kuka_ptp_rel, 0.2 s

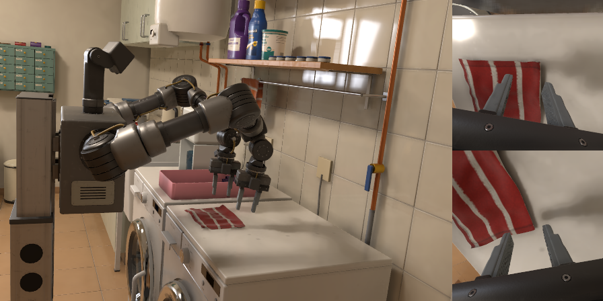R joints 117 9 -125 87 -60 37 -91, 549 -112 920, -13 6 -99, 97 -21 -14, 43. L joints 116 6 -117 92 -63 29 75, 522 63 923, -6 -3 -100, 98 -21 -5, 43. Torso joints 635. Base. Camera -46 -1429 1375, 35 92 -18, 94 -34 8

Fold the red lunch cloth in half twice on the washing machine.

R: PTP_REL {A1 -0.23, A2 -0.95, A3 0.62, A4 -1.63, A5 -2.27, A6 0.35, A7 6.23}
L: PTP_REL {A1 2.03, A2 -0.13, A3 -0.55, A4 4.51, A5 2.12, A6 -1.84, A7 -3.12}
SET_torso({t1 2.2})
